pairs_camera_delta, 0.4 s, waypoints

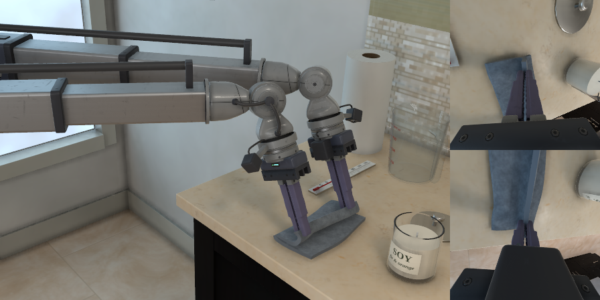R 137 140 985, 28 95 16, 65 -7 -75, 3. L 235 100 1067, 28 95 15, 65 -7 -76, 3. Camera 1519, 1 -89 -45

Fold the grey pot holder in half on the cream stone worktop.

R: position x=-1 y=+1 z=-1 rotation rx=+0.0 ry=+0.0 rz=+0.1 grip=+25 | L: position x=+2 y=+0 z=+2 rotation rx=+0.3 ry=-0.3 rz=-0.5 grip=+23
